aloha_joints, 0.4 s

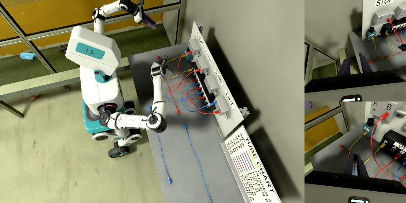R joints 118 29 -98 110 -85 48 47, 473 62 990, 37 57 -73, 68 -70 -20, 14. L joints 138 78 -94 113 -83 88 29, 462 358 1098, 66 -10 -75, -15 -99 0, 33. Torso joints 229. Base. Camera 226 -708 2109, 8 44 -90, 97 -24 -3
[2.407, 1.365, -1.638, 1.981, -1.451, 1.543, 0.502, 0.26, 2.063, 0.514, -1.714, 1.922, -1.478, 0.838, 0.812, 0.11, 0.229, 0.000, 0.000, 0.000]

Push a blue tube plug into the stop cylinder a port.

[2.406, 1.367, -1.638, 1.983, -1.451, 1.542, 0.502, 0.26, 2.139, 0.336, -1.707, 1.679, -1.477, 0.910, 1.070, 0.00, 0.230, 0.000, 0.000, 0.000]
